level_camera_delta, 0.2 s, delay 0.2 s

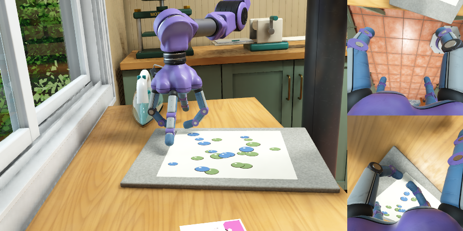R -4 313 918, 0 100 0, 99 0 -17, 24, tips 0 -22 163, 145 0 158, 0 22 162, -145 0 158. L 449 93 657, 0 100 0, -76 0 65, 195, tips 0 110 179, 110 0 179, 0 -110 179, -110 0 179. Camera 339, -2 29 96, 100 6 0

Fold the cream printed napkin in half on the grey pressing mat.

R501513500500500500501t500500500i501500499m500500500r499500499 L500500500
